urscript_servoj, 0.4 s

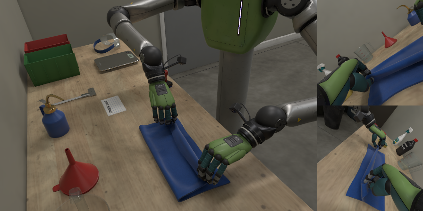R joints 82 25 -97 97 70 -45 19, 524 51 943, 0 1 -100, 50 86 0, 0, tips 15 53 119, 29 53 125, 5 50 123, -12 49 122, -27 51 110. L joints 22 50 -29 101 42 -29 13, 626 276 936, 47 -17 -86, -81 30 -50, 0, tips 16 -45 122, 16 -60 126, 3 -55 125, -12 -50 122, -28 -52 109. Camera 987 522 1476, -55 -61 -58, -70 71 -9
servoj([1.4292, 0.4323, -1.6868, 1.6939, 1.2212, -0.7871, 0.3333]) # right
rq_move(255) # right
set_thumb([0.015, 0.053, 0.119]) # right
set_index([0.029, 0.053, 0.125]) # right
set_middle([0.005, 0.050, 0.123]) # right
set_ring([-0.012, 0.049, 0.122]) # right
set_little([-0.027, 0.051, 0.110]) # right
servoj([0.3851, 0.8806, -0.5061, 1.7586, 0.7292, -0.5041, 0.2304]) # left
rq_move(255) # left
set_thumb([0.016, -0.045, 0.122]) # left
set_index([0.016, -0.060, 0.126]) # left
set_middle([0.003, -0.055, 0.125]) # left
set_ring([-0.012, -0.050, 0.122]) # left
set_little([-0.028, -0.052, 0.109]) # left

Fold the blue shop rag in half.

servoj([1.4451, 0.4332, -1.6723, 1.6672, 1.2721, -0.7965, 0.2849]) # right
set_thumb([0.019, 0.069, 0.109]) # right
set_index([0.020, 0.037, 0.117]) # right
set_middle([0.004, 0.046, 0.121]) # right
set_ring([-0.012, 0.049, 0.121]) # right
servoj([0.4297, 0.8693, -0.5194, 1.7423, 0.7466, -0.5281, 0.2201]) # left
set_thumb([0.019, -0.070, 0.108]) # left
set_index([0.019, -0.038, 0.117]) # left
set_middle([0.004, -0.048, 0.121]) # left
set_little([-0.027, -0.052, 0.109]) # left
